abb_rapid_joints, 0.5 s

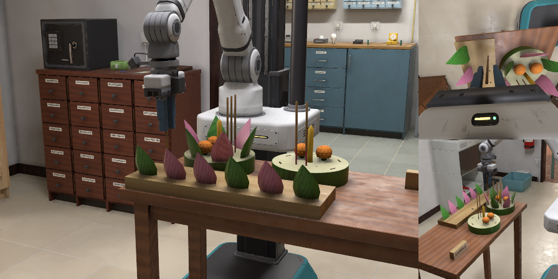R joints -4 29 99 2 52 92, 600 41 133, 0 3 -100, -100 0 0, 22. Torso joints 455. Base. Camera 1652 672 388, -87 -43 -23, -44 90 -1
MoveAbsJ [-3.7,29.0,99.3,2.0,51.5,92.4], vmax, fine, tool0;
g_MoveTo 22.1;
Set_torso [455.0];
Set_base [0.0,0.0,0.0];

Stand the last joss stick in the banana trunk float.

MoveAbsJ [-3.6,29.3,99.6,2.0,51.1,92.4], vmax, fine, tool0;
g_MoveTo 0.1;
